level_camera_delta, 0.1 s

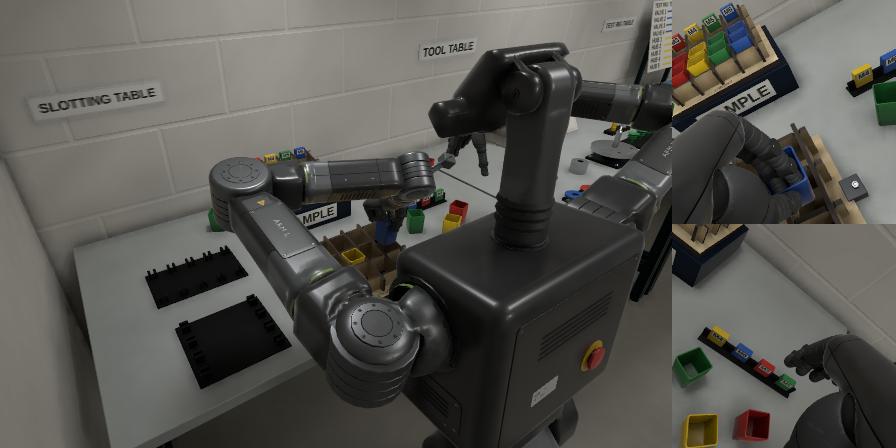R 320 431 974, 0 100 0, -54 0 84, 96, tips 15 -12 123, 21 106 124, 4 106 125, -13 107 122, -28 104 102. L 123 511 813, 17 97 16, 55 4 -84, 0, tips 14 -38 124, 24 -52 125, 6 -51 125, -10 -43 56, -22 -41 51. Base. Camera 634, -1 53 85, 100 1 0

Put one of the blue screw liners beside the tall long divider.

R500500500500500500500 L499504501501503497500t499486495i498506498m500504497r500500500l500500500 B500500500
